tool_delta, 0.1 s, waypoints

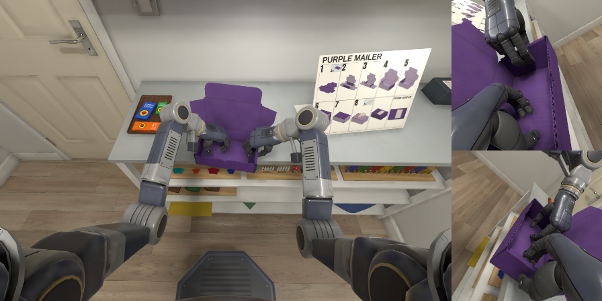R 110 575 387, -5 99 11, -98 -6 17, 15, tips 16 36 122, 24 66 125, 6 66 125, -10 41 61, -21 40 55. L -34 599 418, 0 100 0, -96 0 -27, 28, tips 17 -25 124, 23 -67 124, 6 -69 124, -9 -41 62, -21 -40 56. Base. Head 0 55. Camera 1416, 0 82 57, 100 0 0

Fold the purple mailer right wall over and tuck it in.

R500507509520480501507t500496500i500503500m500502500r500500500l500500500 L502501515501500501485t499491499i500502500m500503500r500500497l500499499 B500500500 E501499
